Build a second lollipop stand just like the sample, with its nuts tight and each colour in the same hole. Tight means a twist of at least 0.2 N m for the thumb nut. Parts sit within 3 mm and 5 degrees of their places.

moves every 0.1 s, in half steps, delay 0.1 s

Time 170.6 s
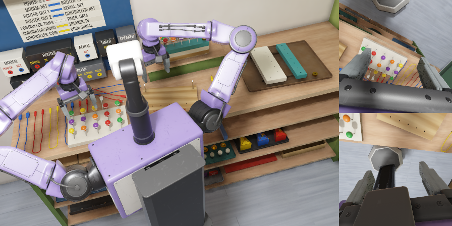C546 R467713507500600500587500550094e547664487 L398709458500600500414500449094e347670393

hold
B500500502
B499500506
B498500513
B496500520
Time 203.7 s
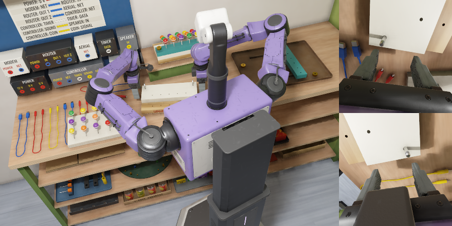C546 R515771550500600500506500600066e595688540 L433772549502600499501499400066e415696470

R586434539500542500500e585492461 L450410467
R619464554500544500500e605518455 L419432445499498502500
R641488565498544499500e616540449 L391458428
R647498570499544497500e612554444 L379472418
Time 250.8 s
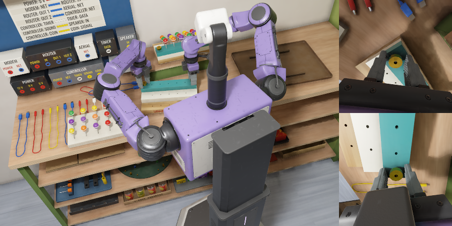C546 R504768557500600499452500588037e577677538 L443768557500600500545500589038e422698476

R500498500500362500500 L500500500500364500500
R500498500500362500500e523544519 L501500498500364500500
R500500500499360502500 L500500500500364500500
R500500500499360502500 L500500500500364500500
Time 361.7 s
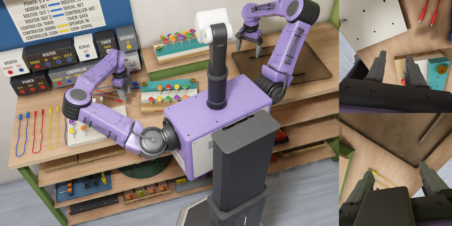C546 R575748579500600500580500439094e603656510 L418758525500600501533499594039e399689441

L345510435
L347512436
L348518437
L360520442
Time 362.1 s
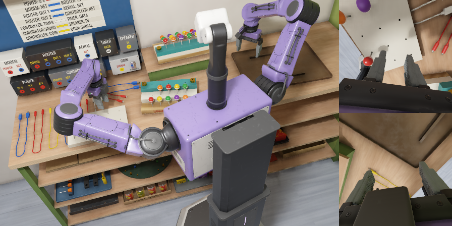C546 R575748579500600500580500439094e603656510 L389760513501600501533499594039e395692429

L384520452
L418516466
L455510482
L481504493499502502500
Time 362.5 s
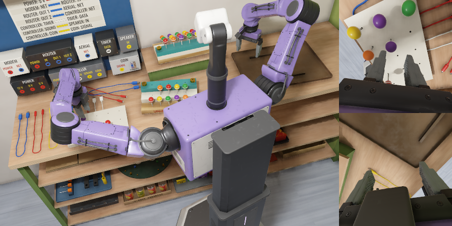C546 R575748579500600500580500439094e603656510 L374763507500600501533499594039e394695426

hold
L498500499
hold
hold
L500500500
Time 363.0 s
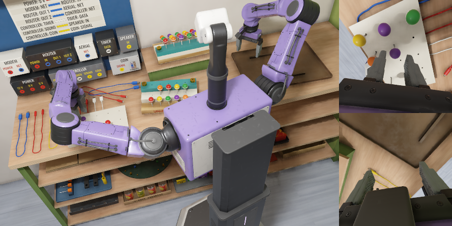C546 R575748579500600500580500439094e602656510 L372763506500600500534500594039e394695426

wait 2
L499514497
L501528494
L501540494
L500542496
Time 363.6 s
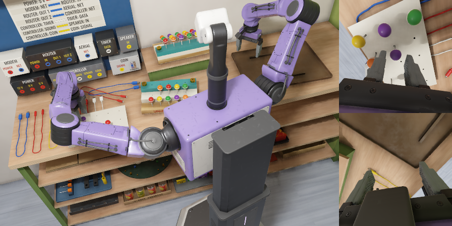C546 R575748579500600500580500439094e602656510 L373767506500600500534500594039e393696425

L499540497
L501536498
L501524498
hold
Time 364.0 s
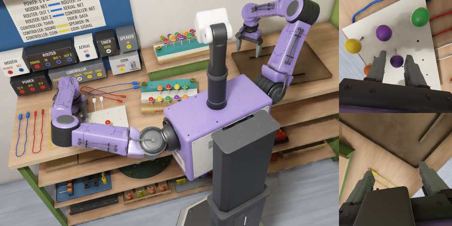C546 R575748579500600500580500439094e602656510 L373773505500600500534500594039e393698426

L500504500
hold
L500500500500500500482
hold
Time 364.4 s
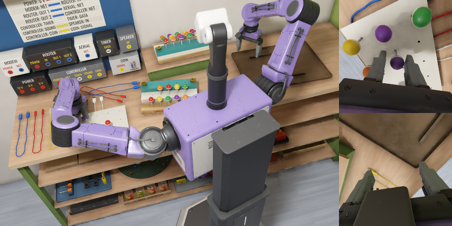C546 R575748579500600500580500439094e602656510 L373774505500600500534500594034e393698426

hold
hold
L500496500
L500480500500500500494
L500462500
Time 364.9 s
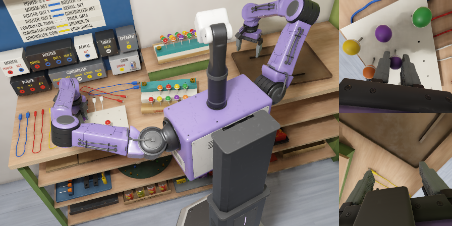C546 R575748579500600500580500439094e602656510 L373772505500600500534500594025e393698426

L500448500
L500444500
L500460500
L500478500
